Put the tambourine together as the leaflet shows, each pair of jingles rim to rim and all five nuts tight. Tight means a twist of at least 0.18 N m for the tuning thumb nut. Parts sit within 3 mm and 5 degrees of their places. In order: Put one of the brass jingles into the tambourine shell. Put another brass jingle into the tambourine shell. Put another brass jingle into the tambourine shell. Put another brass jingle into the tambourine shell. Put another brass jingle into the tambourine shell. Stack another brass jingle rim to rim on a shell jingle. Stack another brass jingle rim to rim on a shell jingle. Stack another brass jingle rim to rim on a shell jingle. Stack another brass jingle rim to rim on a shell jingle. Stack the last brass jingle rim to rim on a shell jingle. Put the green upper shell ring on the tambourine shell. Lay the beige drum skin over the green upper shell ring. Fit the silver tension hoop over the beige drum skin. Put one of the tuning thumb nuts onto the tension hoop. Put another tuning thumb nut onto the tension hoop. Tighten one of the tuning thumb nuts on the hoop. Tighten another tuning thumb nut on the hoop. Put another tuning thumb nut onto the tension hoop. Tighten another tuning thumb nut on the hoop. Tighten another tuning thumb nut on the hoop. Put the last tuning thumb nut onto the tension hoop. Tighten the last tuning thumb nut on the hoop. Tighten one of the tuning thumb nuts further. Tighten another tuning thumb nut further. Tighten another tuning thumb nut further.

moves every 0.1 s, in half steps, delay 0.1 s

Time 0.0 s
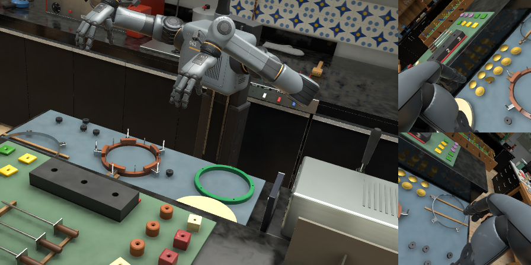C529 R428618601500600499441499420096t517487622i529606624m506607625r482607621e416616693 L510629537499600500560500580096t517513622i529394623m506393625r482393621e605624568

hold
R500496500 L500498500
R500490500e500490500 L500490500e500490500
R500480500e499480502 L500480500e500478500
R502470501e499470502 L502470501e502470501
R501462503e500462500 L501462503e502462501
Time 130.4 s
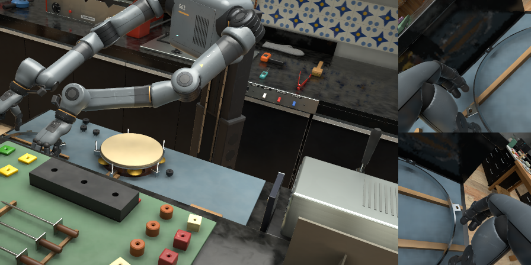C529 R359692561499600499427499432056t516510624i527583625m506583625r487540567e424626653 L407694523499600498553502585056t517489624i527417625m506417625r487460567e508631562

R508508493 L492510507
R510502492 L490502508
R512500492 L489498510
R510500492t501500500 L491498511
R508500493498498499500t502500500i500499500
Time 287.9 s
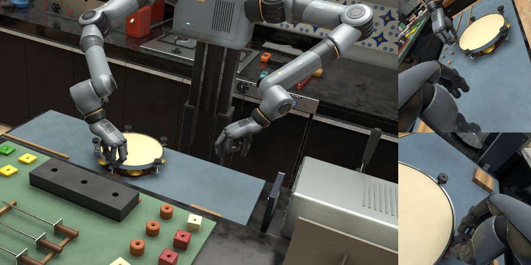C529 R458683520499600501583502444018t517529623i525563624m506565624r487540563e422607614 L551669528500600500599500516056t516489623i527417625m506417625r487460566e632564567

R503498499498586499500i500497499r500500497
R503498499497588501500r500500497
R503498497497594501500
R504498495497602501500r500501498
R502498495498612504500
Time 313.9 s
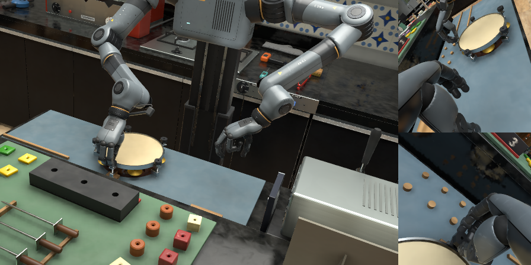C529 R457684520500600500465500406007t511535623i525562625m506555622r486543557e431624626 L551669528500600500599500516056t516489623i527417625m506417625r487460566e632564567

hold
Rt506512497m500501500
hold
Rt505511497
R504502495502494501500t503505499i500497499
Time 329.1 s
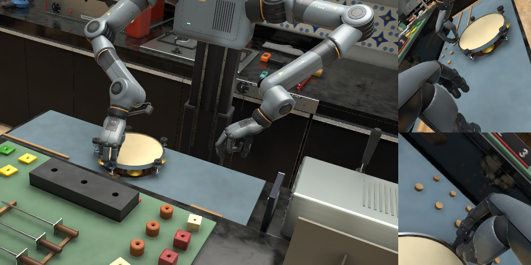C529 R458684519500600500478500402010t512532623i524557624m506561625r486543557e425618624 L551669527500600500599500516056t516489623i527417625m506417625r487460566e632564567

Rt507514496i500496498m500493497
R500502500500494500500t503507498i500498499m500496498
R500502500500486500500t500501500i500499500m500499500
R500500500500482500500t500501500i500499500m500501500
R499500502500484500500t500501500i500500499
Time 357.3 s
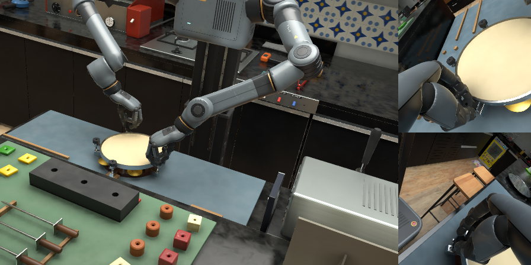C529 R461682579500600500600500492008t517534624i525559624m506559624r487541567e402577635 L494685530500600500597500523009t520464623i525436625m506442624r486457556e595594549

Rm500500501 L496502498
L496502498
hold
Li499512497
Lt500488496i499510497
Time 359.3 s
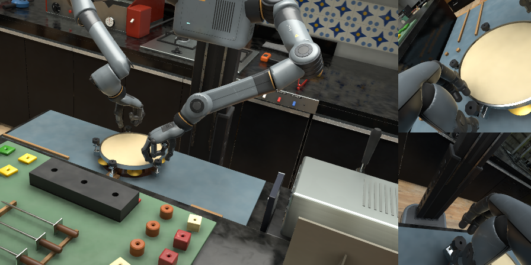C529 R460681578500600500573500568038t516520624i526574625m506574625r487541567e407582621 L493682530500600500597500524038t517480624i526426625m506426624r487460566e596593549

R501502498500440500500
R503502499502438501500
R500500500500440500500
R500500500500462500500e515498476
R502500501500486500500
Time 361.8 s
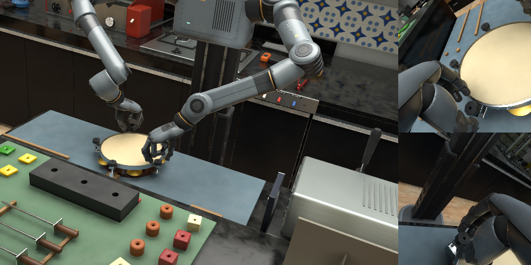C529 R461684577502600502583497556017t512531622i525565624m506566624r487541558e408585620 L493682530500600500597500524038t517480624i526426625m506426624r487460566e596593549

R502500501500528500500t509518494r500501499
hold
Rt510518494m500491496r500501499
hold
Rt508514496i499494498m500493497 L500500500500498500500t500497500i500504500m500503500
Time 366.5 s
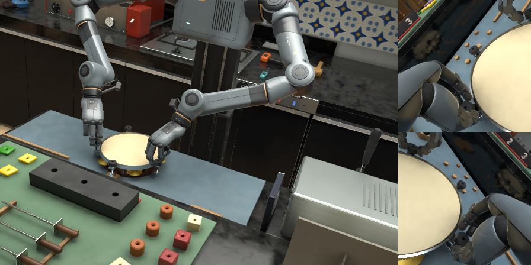C529 R438684550501600497520497402026t517527623i526570624m506570624r487540565e405596650 L493685530498600498570503571020t522472623i525436624m506435624r487459558e598613561

Rr500500501 L502500501497452501500t494506500e476532520
R500500500t500495501i500501500 L498500504500454500500i500498501r500500505
Rt500504500i499494500m500495500 L497500503500462500500t499495501i500504501m500504501r500500504
R500502500 L499502502t500489500i499510500m500504500
Rt500505500i499494500m500494500 Lt500494500i499505500m500505500
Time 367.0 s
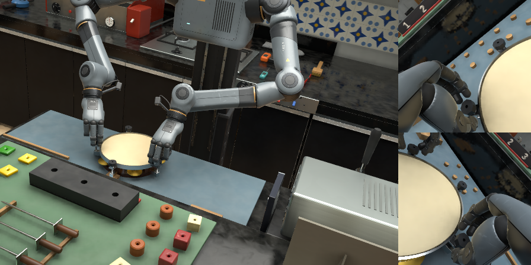C529 R438684550501600497520497402029t517524624i526569625m506570625r487540567e405596650 L493685530498600497534503594030t516477624i526430625m506431625r487460565e591621567

Rt500504500i499494500m500495500 Lt500495500i499506500m500506500
Rt500504500m500495500 Lt500496500
R501502498t500504500m500500499 Lt501494499i500504499m500502499r500500499
Rt500503499i500497499m500498499 Lt500498500m500502500r500499500
Rt501511497i500494498m500494498r500500498 Lt501493499i500505499m500504499r500500499
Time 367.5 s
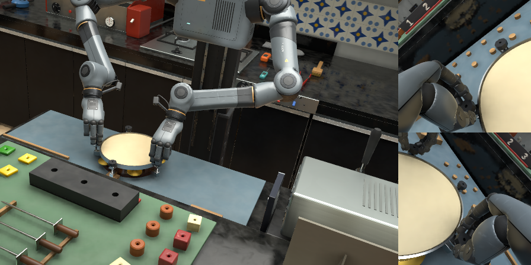C529 R438684550501600497519497402016t516529624i525561625m506563624r487540567e405596650 L493685531499600497533504594015t517469624i525437625m506438625r487460566e591622567

Rt502516495i499490497m500491497r500500497 L500502496500498500500t501489497i499508498m500506498r500500497
Rt502517495i499491497m500491497r500500497 Lt501488496m500506497
R502502496500506500500t502513496m500493497r500500497 L500502496500508500500t500493498m500504499r500500497
R502502496500524500500t502510497i499493498m500495498r500500497 L500502496500524500500t500495499i500505499m500503499r500500497
R502502496500538500500t501509498r500500497 L500502496500534500500r500500497
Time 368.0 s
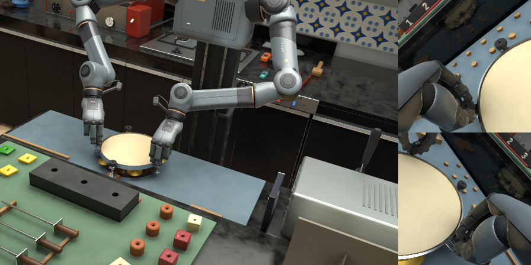C529 R438684550501600497515497401010t516533623i525559624m506560624r487540563e406599652 L493685530499600497537503593011t517467623i525439625m506441624r487460563e592621566

R502500496499540502500r500500497 L500502496500538500500t500495499m500502499r500500497e523472482
R502500496499540502500t502510497i500494498r500500497 L501502498500540500500t500495499i500504499m500499500r500499498
R502502496500542500500t502509498i500495499m500496499e521538507 L499502497500540500500t498496499i500504499
R501502498500542500500t503508498i500497499m500497499r500501498 L498502499500540500500t496497499i500504499r500499501
R501502498500542500500t503507498m500497499 L496502498500540500500m500498501r500500503
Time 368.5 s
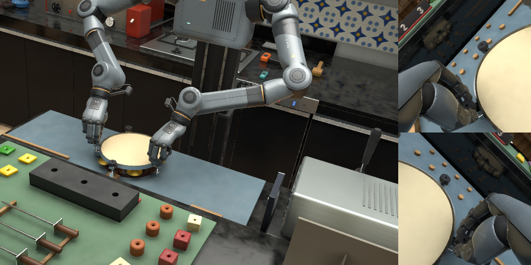C529 R439684550499600497481497402012t515531623i525559625m506560624r487540558e411608655 L494685530498600497564503577013t520469624i525437625m506442624r487459559e597615562

R502502496500542500500t502506499i500497499m500498499r500502500 L496502498500534500500t496497499
R502502496500540500500t502506499 Lr500501503
R503502499500532500500t502508498m500497499 Li500505499m500497501
R503502499500518500500t503510498m500496499 L497502503502502501500r500500502
Ri500495499m500495498 L498502504
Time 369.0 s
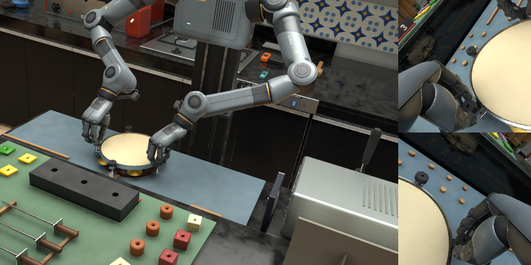C529 R439684550498600497447497415017t515528624i525561625m506563625r487542558e418617654 L493685529497600497579504561018t516472624i525436626m506440625r487460563e599610559

Rt503511497i499494498r500500499 Lt501493499
Rm500494498 Lt502493499
R502502501500496500500t502506499i500497499m500497499 L499502502500496500500t501496499i500503499
R502502501500488500500t500501500i500500501m500499500r500500501 L498502504500490500500t500499500i500501500
R502502501500484500500t500499500i500501500m500501500r500500501 L498500504500484500500t500501500i500499500m500499500e493510506
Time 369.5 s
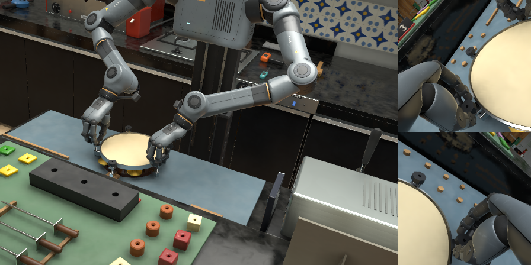C529 R439684550498600497445496416017t516528624i525561625m506563625r487542557e418618654 L493685530497600498579504561018t516473624i525437626m506439625r487459564e599610559

R502500501500482500500t500499500i500502500m500502500 L498500504500482500500t500502500i500498500m500498500
R502502501500472500500t500498500i500502499m500502500 L498500504500476500500t501502500i500498500m500498500
R502500501501454498500t500497500i500503500m500502500e468456503 L499500502500464500500t501503500i500497500m500497500
R499500502501442498500t501493500i501509500m500507500r500499503 L499498502500456500500t501506499i501493499m500492499r500500501
R497498503498438499500t501496500i501507500m500507499r500499505 L500498500498452499500t501503499m500492499
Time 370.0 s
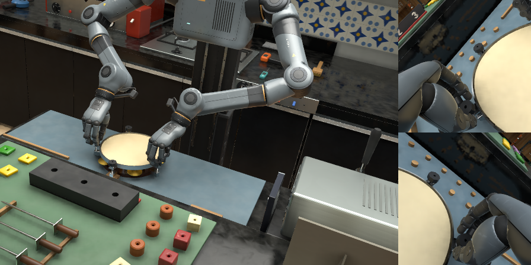C529 R439684550499600497469497405023t515525624i525564625m506566625r487542558e413611655 L493686530498600498563503577025t516476624i525434626m506435625r487459564e597615562

R498500504499436497500t501499500m500504499r500499505 L500498500498460499500t501501499i500497499m500495499r500500502
R499500502501436498500m500500499r500499505 L500500500498480499500t501499500m500499500
R500500500501450498500t500508500i499492499m500495500r500499504 Lt500493500i500505500m500504500
R506500501501474498500i499492499 Lt500494500
Ri499493499m500496500 L504500500499500502500t500495500i500505500m500504500
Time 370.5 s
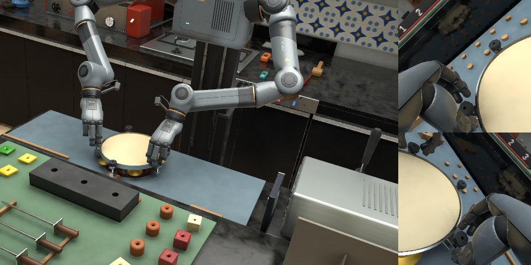C529 R437684550501600497525497403030t517524624i526570625m506570624r487540565e405595649 L492685530499600497541503591031t517477624i526430625m506429624r487459566e592621566

R507500503500500500500t500506500i499495500m500495500 Lt500496500i499505500m500504500
Ri500495500m500495500 L504500502t500496500i500505500m500504500
Rt501501499i500495500m500495500 Lt500495500i499505500m500504500
Rm500501500 L499502497t500495500i500500499m500502501
R498502499t501510498i500497499m500496499 Lt500496499i500503499m500501500
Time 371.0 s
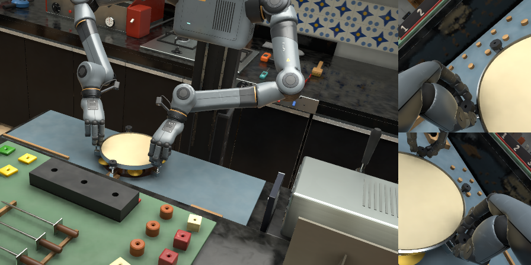C529 R439684550501600497528497404016t516529624i525560625m506564625r487540566e405594648 L493685531498600496540504591017t517470624i525438625m506436624r487459566e593621567

Rt502518496i500495498m500493497r500500497 Lt501488496i499507498m500505498r500500498
Rt502523493i499492497m500490496 Lt502482493i499511497m500509496r500500497
R499502497500508500500r500500497 L499500497500508500500t502485495m500507497
R502500496500526500500i499492497r500500497 L499500497500524500500t502485495r500500497e515480485
R502502495500538500500m500492497r500500497 L500502496501536498500t501488497i499508498r500500497
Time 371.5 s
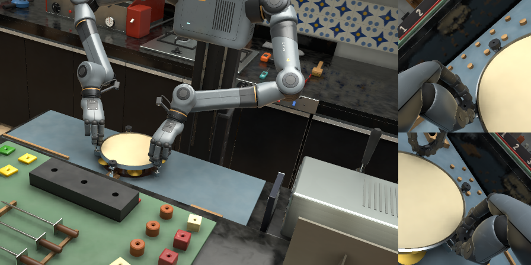C529 R439684551501600497525497403009t516535623i525559624m506562624r487540564e405595649 L493685531499600496543504590009t517465622i525439624m506439624r487459564e593621566

R501502494500542500500r500500497e521546522 L500502496503540499500t501490497i499507498m500503498
R501500494499544502500r500500497 L498502495502542501500t501488496m500504498r500500497
R501500494499546502500 L497500497500542500500t501485495i499510497m500505498
R501500494500544500500r500501498 L496500498500542500500t500482494r500499497
R501500494500544500500 L496500498500542500500i499512496
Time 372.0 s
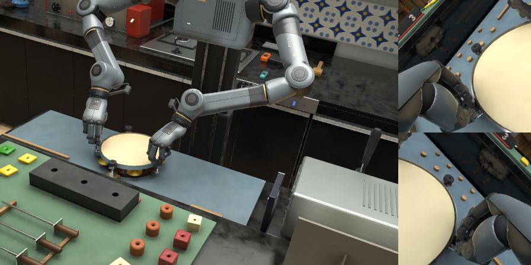C529 R439684550499600497486497401010t515534623i525559624m506562624r487540559e411607655 L493686530498600497572503569010t519466623i525438625m506441623r487459559e598613561

R500500496499544502500e527538494 L496500500500534500500m500503499r500499498e500462476
R500500496499544502500r500501499 L494500499500518500500t496482494r500499498
R501500494500536500500 Lt499483494m500505498r500499499
R498502495500518500500r500501499
Rr500501499 Lt500482494
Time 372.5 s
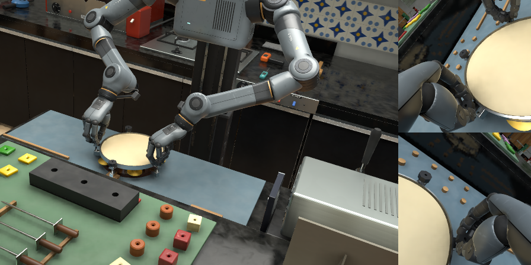C529 R439684550498600497449497414009t514535623i525559624m506562624r487542557e418617654 L493685530497600498586503551009t519466623i525439625m506441623r486457556e599606557

hold
hold
R499500497500492500500t503510497i500496499m500495498r500500501 L496500498500494500500t500490497i500506498m500503499
R497498497500484500500t501500500i500501500m500499500r500499502 L496500500500486500500t500499500i500499500m500499500r500501502
R497498497498482499500t500498500i500501500m500501500 L496498500499482502500t500501500i500498500
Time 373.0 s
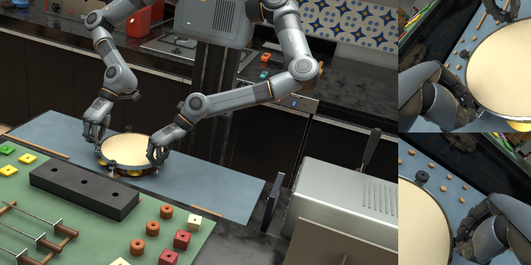C529 R439684550498600498449497414009t514534623i525559624m506562624r486543556e418617654 L493685530498600498585503552009t518466623i525440624m506441623r486457556e599607557

R499498497498480499500t500498500i500502500m500502500 L497498501499478502500t500501500i500498500m500498500
R500500500500468500500t500498500i500503500m500504500r500500501 L497498501500464500500t500502499i500497500m500497500r500500501
R500500500500454500500t500498500i500504500m500504500 L497498501500448500500t501502499i500497500m500497500
R499500502500450500500t501493500i501508500m500508500r500499504e468450494 L499500502499440502500t500507499i501492500m500491500r500501503
R497500503500448500500t502493500m500507500r500499505 L499500502497438501500t500507500i501492500m500490501r500501505
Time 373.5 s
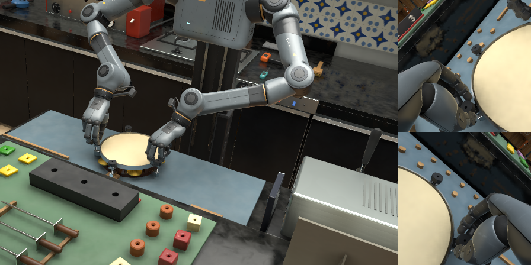C529 R439684550499600497475497403019t515529623i525563624m506566624r487542559e413611656 L493685530498600498566503575019t517472623i525435625m506437624r487458559e597615562

R497502501501448498500t502494500i500505500m500503500r500499505 L499500502498438499500m500494501r500501505e458538525
R497502501501448498500t501498500r500499504 L500502500500442500500t500502500i500499500r500501505
R497500501501448498500 L500502500500464500500t500499500m500501500
R499498502501452498500t500504500i500499500m500498500r500500502 Lt500496500i500503500m500503500r500500502
R499498502498472499500t500506500i500497500m500495500 Lt500495500i500505500m500505500
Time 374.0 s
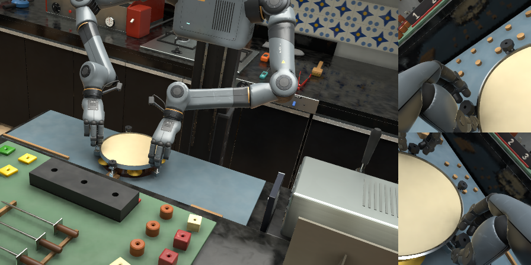C529 R439684550500600497525497403032t517522624i526570624m506571624r487540565e405595649 L492685530499600497521503598033t517478623i526429625m506429625r487460566e588624569

R498500499 Lm500505500
Rt500504500i500497500m500495500 L502502501t499496500i500505500m500505500
R500500500t500504500i500497500m500495500 Li500505500m500505500
Rt500504500i500497500m500495500 Lt500497500i500505500m500505500
Rt500499500i500497501m500499500 Lt500497501i500501500m500501500
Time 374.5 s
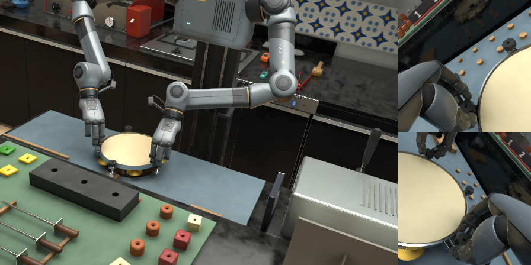C529 R438684550501600496536496407020t517529624i525565624m506565625r487540566e404591646 L493685530499600497521504598020t517472623i525435625m506435625r487460567e588624569

Ri500497501 Lt500498500i500502500m500502499
Rt500503499i500501500m500499499 Lt501492498i500504499m500505498r500500498
Rt501509499i500498499m500496499r500500499 Lt501486496i499510498m500510497r500500497
Rt501514497i500496498m500493498r500500497 Lt501486496i499509497m500510497r500500497
Rt501515496i500494498m500492497 L500500500500498500500r500500497
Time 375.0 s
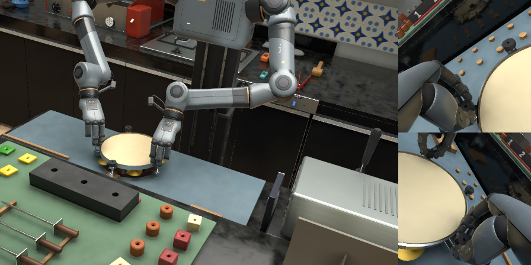C529 R438684550501600496536496407018t517529624i525564625m506563624r487540566e404591646 L493685531499600497521503598013t517468623i525439625m506438624r487460565e588624569

R503500499500502500500t501508498i500497499m500496499r500500497 L500500500500502500500t501491498i500506498m500506498r500500497
R503500497500518500500t501507498i500497500m500496499r500500497 L500500500500520500500r500500497
R505500498500536500500t501508498r500500497 L500500500500536500500t501491497r500500497
R505500498500546500500t501511497i500496499m500495498r500500497 L500500500500542500500t500488496i499507498m500507497e530472478
R503500497500548500500t502513496i500495498m500494497r500500497e523552526 L498500499500544500500t500488496i499508498r500499497
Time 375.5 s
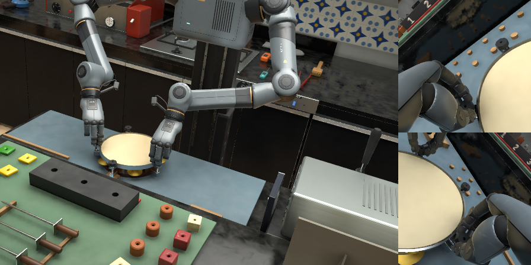C529 R438684550500600496523497403011t517533623i525561624m506560624r487541561e405596650 L493685531499600497533503594010t518467623i525440624m506440625r487460560e591622568

R502500496500548500500t502514496m500493497 L499500497500546500500m500507497
R502500496500548500500t503514496r500501498 L498500499502546501500
R502498496500548500500 L498500499502544501500t497487496r500499499
R502500496499548502500 L498500499500544500500
R502500496499548502500t505515496i500496499r500501499 L500500500500546500500
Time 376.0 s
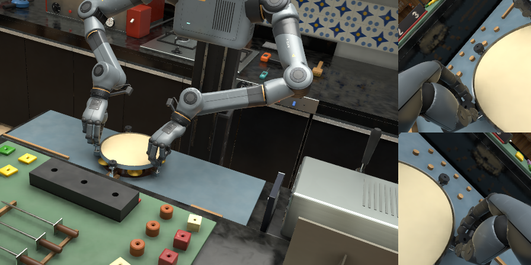C529 R439684550499600497479497402013t514531623i525560624m506562625r487541558e412609655 L493685530498600498569503572012t522468623i525439625m506440625r487458557e598614562

R501500498500548500500 L501502498500546500500t494486496r500499500
R499500497500548500500t507516495r500501499 L501502498503546499500e496448465
R499500497499548502500 L501502498503546499500t490486495
R499500497499550502500e532536477 L501502498500546500500e480434461
R502500496500546500500 L504502491500540500500t490487496i500504499m500510496
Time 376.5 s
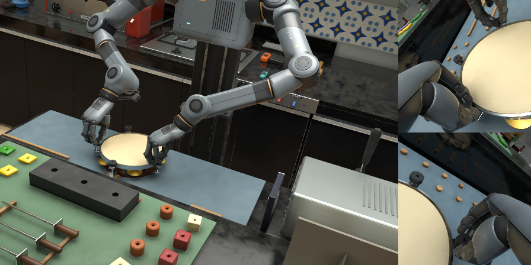C529 R438684550498600497439497421017t513529624i525563624m506563625r486543556e421621654 L492685531497600499593503537011t523467623i524442624m506438625r486457557e598602554

R502500496502528501500 L506502487501524498500t496488496i500503499m500510496
hold
Rt501511497m500493497 Lt498490497i500502499
R502500496500502500500t500510498i500496499m500494498 Lt496490497
Rt500512497i500495499 Lm500509497
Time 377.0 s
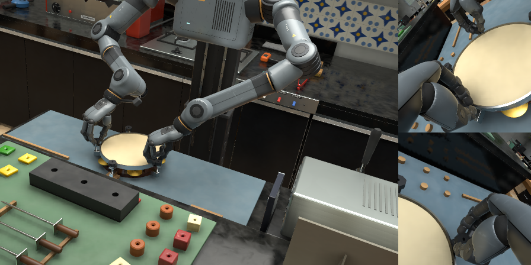C529 R438684550497600498423497436013t517532623i525562624m506562625r486543556e425625651 L492685532496600500598504518004t522464622i524447623m506440625r486457557e594593549

R502502496500500500500t501510497i500496499m500494498 Lt497493498i500501500m500507498
R502502496500492500500t501504499i500498499m500498499 L505500485498494499500t499498499m500503499
R502502495500484500500t501501500i500500499m500500499 L506502483498488499500t499501500i500499500m500500499
R504502495500482500500t500500499i500501500m500501500 L507502484498480499500t499501500m500500499
R503502497500480500500t500499499i500502500 L506500487500474500500t498502500i500498500m500499500
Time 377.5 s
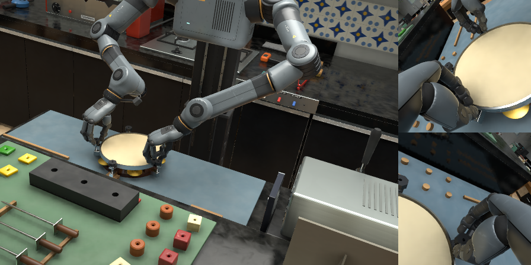C529 R439684550497600497427496432017t517530624i525563624m506563625r486543556e424624651 L492685531496600499598504521006t524465623i524446623m506439625r486457557e595595549

R501502498500470500500t500497500i500503500m500503500 L505500489500468500500t498503500i500496500m500497500
R500500500500460500500t500493500i501507500m500507499r500499504 L505500489498460499500t496507500i501491500m500494499r500501502
R499500502500454500500r500499505 L506500492498456499500t494513500i501487500m500491499r500502506
R500502500500458500500t500503500i500498500m500495499r500498509e467460509 L505502494498456499500t494510500i501489501m500493500r500503507
R499502497500474500500i500496500m500495500 L502502495500458500500t496505500r500501506
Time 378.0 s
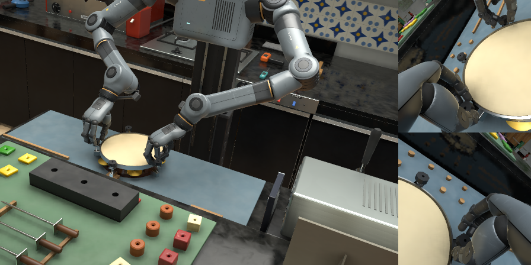C529 R439684550498600497452496412028t517524623i526569624m506569624r487542560e418618655 L493685530497600498586503550023t521473623i525435623m506432624r487458559e599607557

R498502499500494500500 L501500498499462502500r500500504
R500502500500516500500t500499500i500496500m500501500 L499500502499476502500
R500500500500532500500r500500501 Li500499500
R501500498500538500500i500496500 Lr500500501
R502500496500540500500i500496500
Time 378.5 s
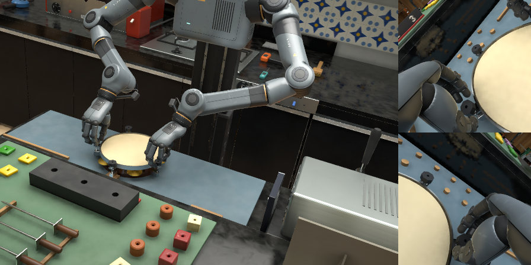C529 R439684549498600497451496413022t516527623i525563624m506567625r487540566e418617654 L493685530497600498570504571034t517478623i526429624m506428625r487459566e598614562

R501502498500542500500t501500500i500496500 L501500498
R498502499500542500500i500496500
R497502501500540500500t501508499i500498499m500496499r500500499
R497500501502536501500t500502500i500498500m500498500r500499500e526520477
R497500501501522503500t500504500m500495500r500499500
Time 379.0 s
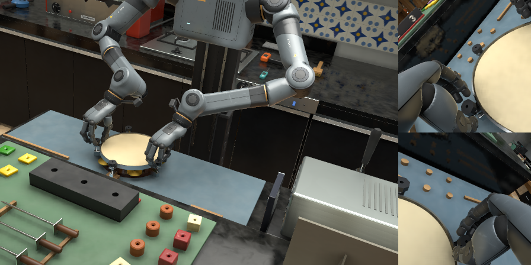C529 R439684549498600498422497437018t517527623i525559624m506566624r487540567e427626650 L493685530497600498570504571034t517478623i526428624m506428625r487459567e598614562

R499500502499508502500t500498500i500502500
Rt500502500i500499500m500499500r500501500
Rt501511497i499494498m500496498r500501498
Rt502519495i499489497m500492497r500500497
Rt502520493i499489496m500491496r500500497
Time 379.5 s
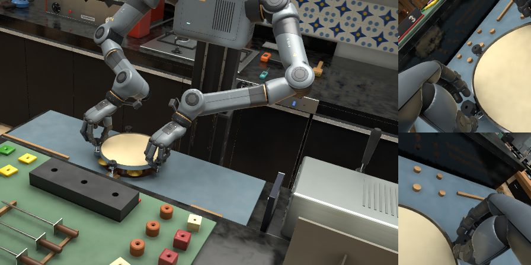C529 R439684549497600498416496446013t517531623i524558624m506563624r487540566e429628648 L493685530497600498570504571034t517478623i526428624m506428625r487459567e598614562

R500500500500498500500t501511497i499494498m500495498 L500500500500498500500t500499500i500501500m500501500
R500500500500492500500t500503499i500499499m500499499r500500501 L500500500500486500500t500496500m500502499
R499500502500486500500t500498500i500503500m500501500r500500502 L499500502500474500500t500499500m500501500
R497498503500482500500t500496501i501506501m500502500 L498500504498470499500t500496500i500502500m500503500
R497498503500480500500t500495500i501507501m500502500 L499500502498470499500t501490498i500505499m500505499r500500497e484518511
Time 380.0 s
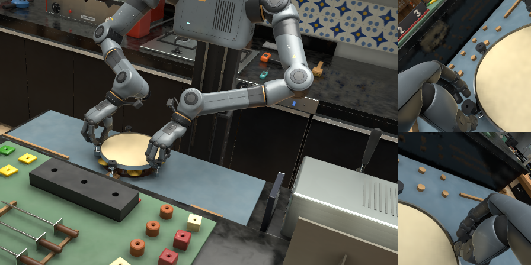C529 R439684549497600498419496441010t517533622i524556623m506564624r487540565e427627649 L493685530497600498563503578031t517476623i526429624m506429624r487459567e597616564

R499500502498470499500t500495500i501507500m500504500 L499500502500470500500t500499500i500501500m500501500r500501500
R502500501499460497500t500492500i501510500m500506500r500500501 L500500500500470500500t500504501i500499501m500498501r500500501
R501500503501456498500m500504500e463462519 L500500500500470500500t500506501m500497501
R499500502500454500500t500497501 L500502500498470499500t500503500i500499500
R499500502500454500500 L499500502498470499500t500501500
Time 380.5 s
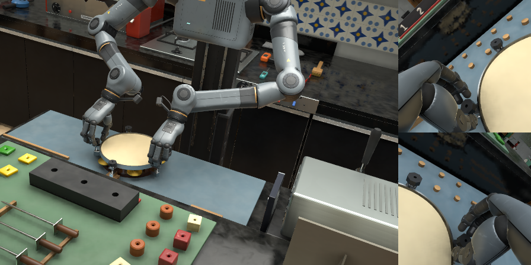C529 R439684549498600497441496419029t517524623i526569624m506570624r487540566e420620654 L493685530498600497538503593030t517476624i526430625m506430625r487460567e592622567

R499502502499458497500t499503500i500498500m500498500 L499500502500472500500t500496500i500504500m500503500
R499502502499474497500t499508500i499492500m500492500 L500502500500482500500t500491500i499510500m500509500
Rt499512500i499489500m500489500 Lt500488500i499511500m500511500
Rt500501500i500499500m500499500 Lt500499499i500501499m500500499
R500500500500500500500t501506498i500501499m500499498r500500499 L502500501t501493498i500503498m500500498r500500498
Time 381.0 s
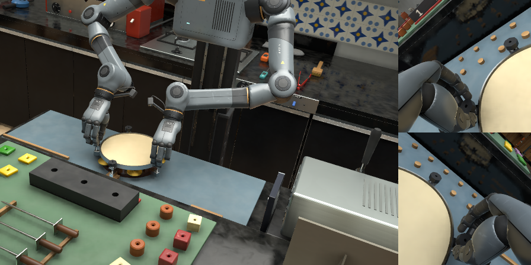C529 R439684550499600497467496406020t517528624i525564625m506565625r487540566e415613656 L493686530499600496519504598019t517472624i525435626m506437625r487459567e588625570

Rt502515495i500498498m500495497r500500497 Lt502485495i500506497m500503497r500500497
R500500500500502500500t502519494i500494498m500492497 L500500500500504500500t501492498i500505499m500502499r500500497
R501500498500516500500m500491496r500500497 L501498498500518500500t500495499r500500497
R500498496500532500500t502518494i499493498m500489496r500500497 L499498497500532500500t501493498i500506498r500500497e524478480
R500498496499538502500 L499500497500538500500t500491497i499507498m500502499r500500497
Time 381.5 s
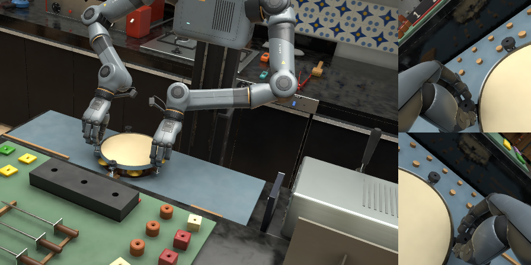C529 R439684550499600497463497407017t516531623i525562623m506566624r487540563e416615656 L493686530499600496525504597019t517470623i525434625m506437623r487459563e589624569

R500498496499540502500i500495499r500500497e524530485 L502500496500538500500t500489497m500503499r500500497
R500498496500540500500t505519494 L499498497502538501500t499487496i499507498m500503499r500500497
R497498497502538501500t507519494r500501497 L499500497502538501500t498485495i499509497m500503498
R497500497502540501500t504517495i500495499m500491497 L499500497500540500500t500483495i499509498m500506498r500499498
R495500496499538502500t502512496i500496499r500501498 L500500496500538500500t500485495m500507498
